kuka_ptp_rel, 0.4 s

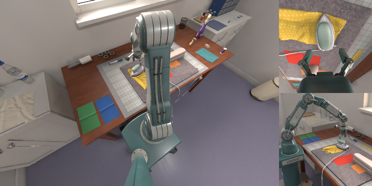R joints 20 28 100 0 52 -124, 497 -178 118, 0 0 -100, 97 24 0, 68. Base. Camera -3 119 665, 41 -26 -88, -54 -84 0

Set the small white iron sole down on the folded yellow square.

PTP_REL {A1 2.69, A2 4.91, A3 -13.36, A4 -0.03, A5 8.24, A6 -14.51}
